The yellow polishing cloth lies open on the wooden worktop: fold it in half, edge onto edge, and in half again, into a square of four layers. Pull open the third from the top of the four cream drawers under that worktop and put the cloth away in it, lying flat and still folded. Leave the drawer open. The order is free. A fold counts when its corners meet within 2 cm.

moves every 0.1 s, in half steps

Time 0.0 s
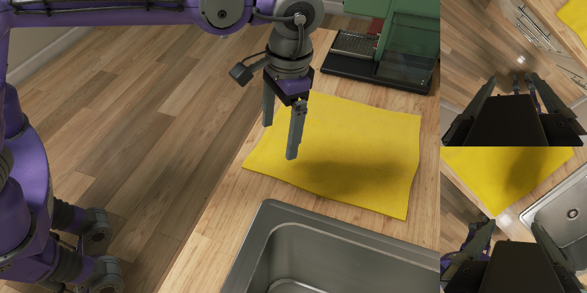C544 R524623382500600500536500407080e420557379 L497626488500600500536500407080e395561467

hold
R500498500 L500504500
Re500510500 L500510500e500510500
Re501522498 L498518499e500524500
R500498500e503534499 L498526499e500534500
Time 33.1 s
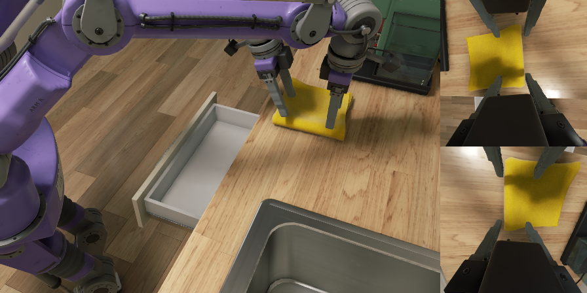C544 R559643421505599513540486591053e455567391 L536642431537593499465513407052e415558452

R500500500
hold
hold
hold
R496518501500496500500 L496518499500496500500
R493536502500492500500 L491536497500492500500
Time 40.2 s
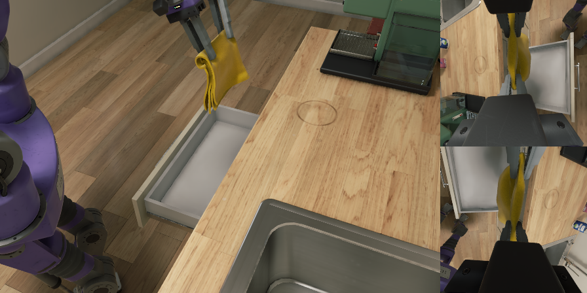C544 R492627456540590483582456463011e406540388 L503627478524584451416543532010e394547472

hold
hold
hold
hold
hold
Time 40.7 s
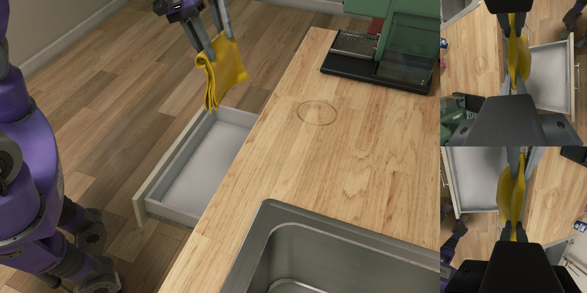C544 R492627456540590483582456463011e406540388 L503627478524584451416543532010e394547472

R499510497499500502500e500508500 L497510501e498508499
R495528496e498524499 L496528501499500502500e496528499
R493542496499502502500e494544498 L496544499e496548499
R497546497e496552501 L498546499e494558498
R503544499e496552501 L501542503e494556498
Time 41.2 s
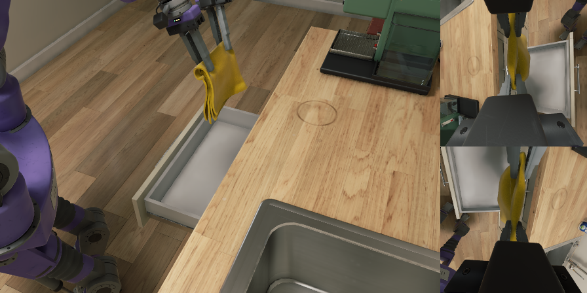C544 R491636455539590482583457464011e406548389 L501636477523584450415542532010e394555472

R508538501501500498500e494548498 L507536504e494552498
R508528501e493546496 L509528503503500499500e494548498
R506512500e494536494 L506512502e492538497
R503498499 L502500501
hold
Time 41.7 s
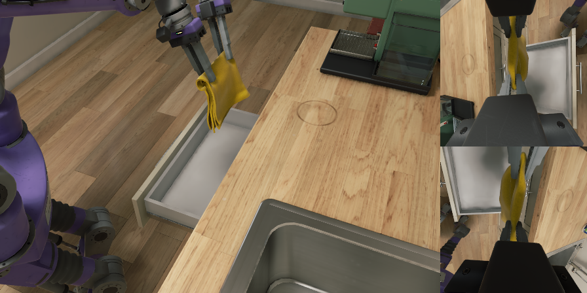C544 R492642456540590482582456464011e405558388 L502642478524584451415543532010e393566472

hold
hold
hold
R499500497
hold
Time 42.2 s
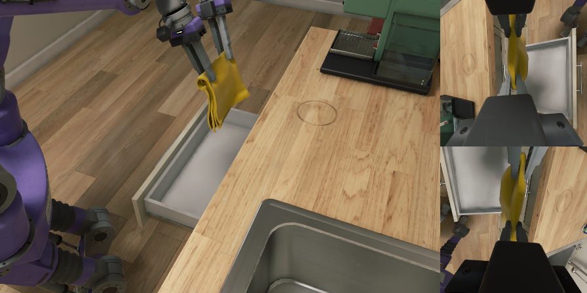C544 R492642456540590482582456464011e405558388 L502642478524584451415543532010e393566472

hold
hold
hold
hold
hold
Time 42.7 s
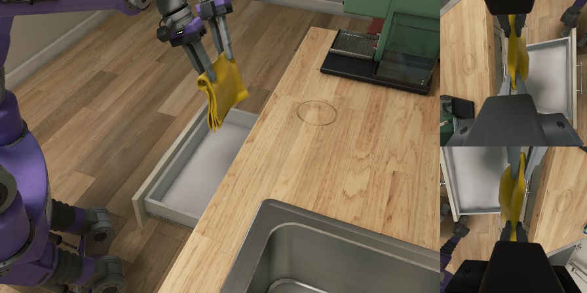C544 R492642456540590482582456464011e405558388 L503642478524584451415543532010e393566472

R501520498 L502520501
R503544499 L504544501
R505570497 L504570499
R505590497501502503500 L506590500
R506600496 L507602498501500503500
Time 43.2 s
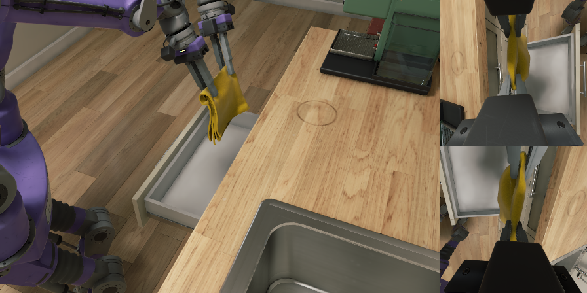C544 R493656455539590482583457464011e409560392 L504656478524584451415543532010e397569473

R506604496 L507606498
R506606496501500503500 L506608500
R505606497 L506608500504502501500
R505606497501502503500 L507608498
R506606496 L508608496
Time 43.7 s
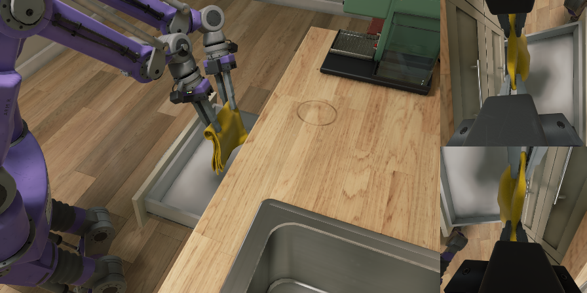C544 R495685454539591483583458463011e420568404 L505685477523585452415541532010e409579477

R513604494 L512606496
R520602490500500500500 L520604492500500500500
R532598486497502495500 L532600486499500496500
R543592479496502492500 L544596481497502490500
R553588476495500490500 L554590478496502488500
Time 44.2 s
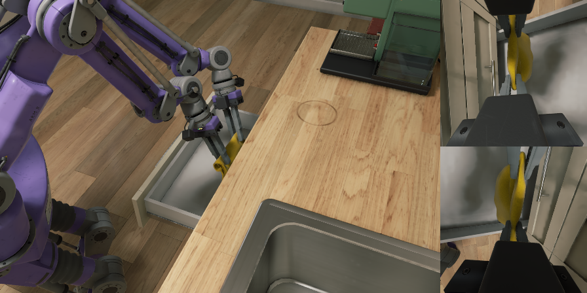C544 R502713451541589482582455464011e434584416 L513712474525583451416544532010e423597480

R553584476496500488500 L552584478496500488500
R523578487 L525580489
R488572504 L490576505501500498500
R458566517501502504500 L459566520503500503500
R441560524503502510500 L442558529506500508500
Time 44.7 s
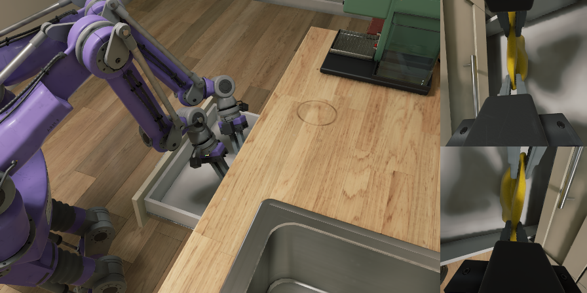C544 R505734450545587480580451465011e442601424 L515733473529581449418548531010e430614482

R438554527504502512500 L437556529506502513500
R439552526506502515500 L438554527506502515500
R443552525507500517500 L442552527508500515500
R445550524509500518500 L445550526509500518500
R450546523510502520500 L449546525510502520500
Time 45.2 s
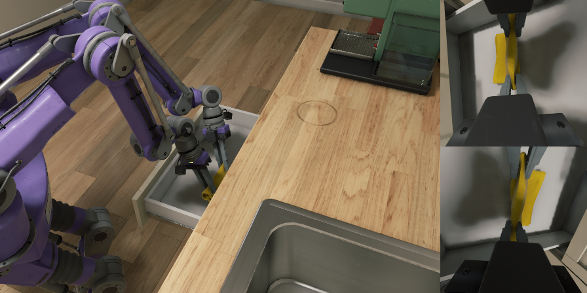C544 R489748457533593485585464462011e441610430 L499748479518587454413535533010e430620486

R452544522509502522500 L452544524510502520500
R453542520509500522500 L452544522510500520500
R456540519510500520500 L455542521510500520500
R461536516509500518500 L460536518508500520500
R470528513506500515500 L470528515508500515500
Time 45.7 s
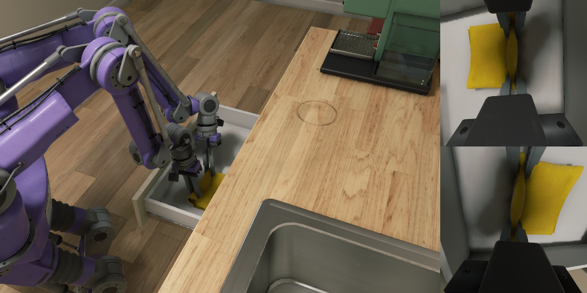C544 R477760462517598493590482460011e442617433 L487759485502592461408517535010e431626487

R482514509503500510500 L482516509505500510500
L492504504
hold
hold
R495500503501500503514 L492500504502500501515
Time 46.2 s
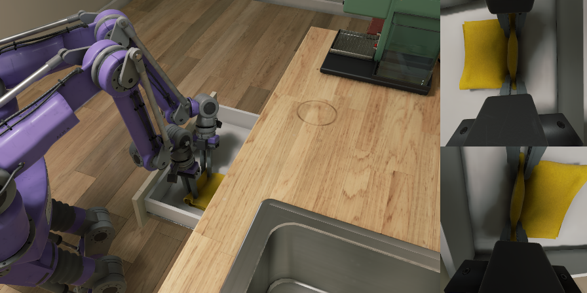C544 R475761463514599494590485460011e442618433 L485761486499593462407513536010e432628488

R488498504501500503527 L487498506502500501528
R485494506 L485494508
R485490506499500502531 L487490508499500502529
R490478505 L490476505
R495462503500500500538 L495460503500500500508
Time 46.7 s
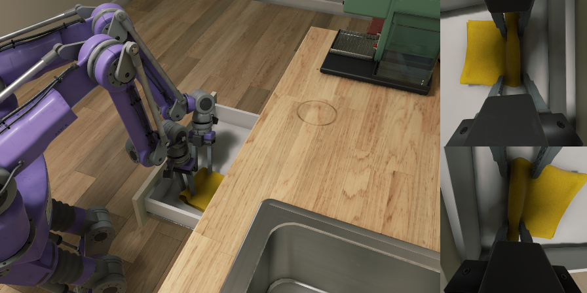C544 R472758465513599494590486460031e441616434 L482757488499593462407513535048e430624489

R497440497 L499440502
R498420493502500501515 L504422506500500500505
R505410485 L515410507
R511406474500500500505 L525406508500500500504
R512410470 L529408508
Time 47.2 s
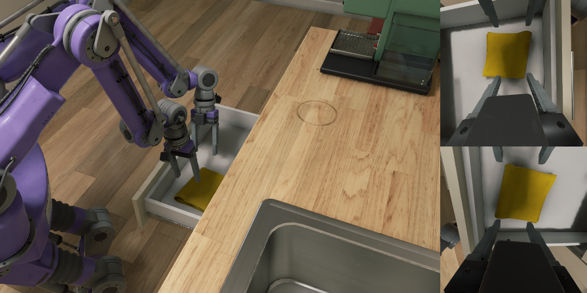C544 R473734460513599494590486460059e436596426 L486734489499593463407513535058e426607487

R512418472 L529416508
R509436480 L521436507
R506458487 L513458504
R504480495 L508480503
R503494499
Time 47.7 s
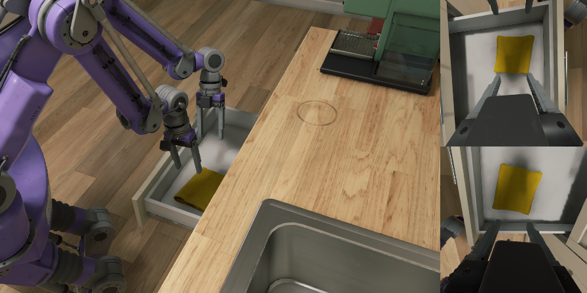C544 R475722457513599495590486460059e432583417 L490721491499593463407513535058e422598485

L500500500
hold
hold
hold
hold
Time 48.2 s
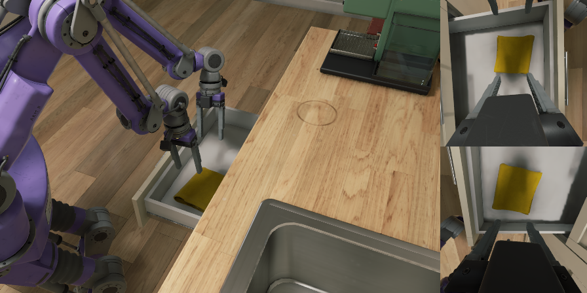C544 R475722457513599494590486460059e432583417 L490721491499593463407513535058e422598485

hold
hold
hold
hold
hold
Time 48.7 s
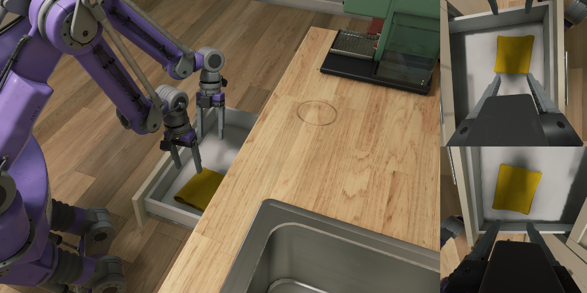C544 R475722457513599494590486460059e432583417 L490721491499593463407513535058e422598485

done
